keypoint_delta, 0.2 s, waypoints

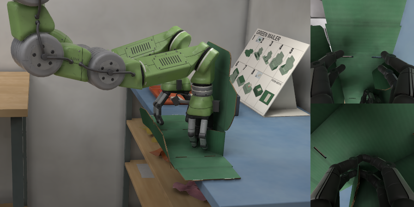R 159 514 1423, 5 100 -1, 35 -1 94, 0, tips 18 -3 145, 18 6 145, -18 -5 141, -18 -18 142. L 88 496 1589, 3 99 -12, 98 -1 21, 80, tips 18 48 147, 18 -48 147, -18 -48 146, -18 46 147. Base. Camera 531, 1 27 96, 100 -5 0

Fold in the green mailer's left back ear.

R501518497497500499497500499t500529480i500458468m500471477r500532484 L489500553505501501496500499t500499500i500500500m500500500r500502499 B500500500
